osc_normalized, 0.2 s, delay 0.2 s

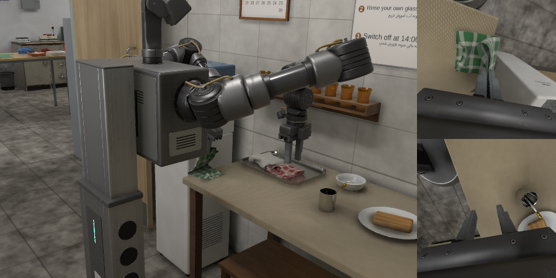R 414 -284 212, 0 0 -100, 100 -1 0, 40. L 424 183 107, -1 20 -98, -4 98 20, 2. Base. Camera -636 -1086 689, 61 73 -31, 77 -64 2

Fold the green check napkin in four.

[0.000, 0.000, 0.000, 0.000, 0.000, 0.000, 0.28, 0.003, -0.038, -0.035, 0.059, 0.005, 0.000, 0.95, 0.000, 0.000, 0.000]
